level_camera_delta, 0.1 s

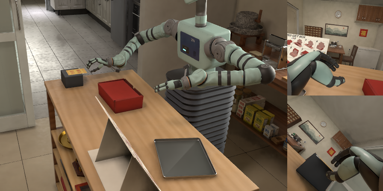R -294 796 1884, -74 58 -34, -52 -82 -24, 23, tips 13 22 104, 18 57 105, 3 58 105. L 103 675 1394, -74 53 41, 59 21 78, 27, tips 13 -19 105, 18 -59 105, 3 -59 105. Base. Camera 877, 2 46 89, 100 -5 0

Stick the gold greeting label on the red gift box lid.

R499500500500500500504t500497500i500502500m500501500 L500500500500500500499t500500500i500501500m500500500 B500500500
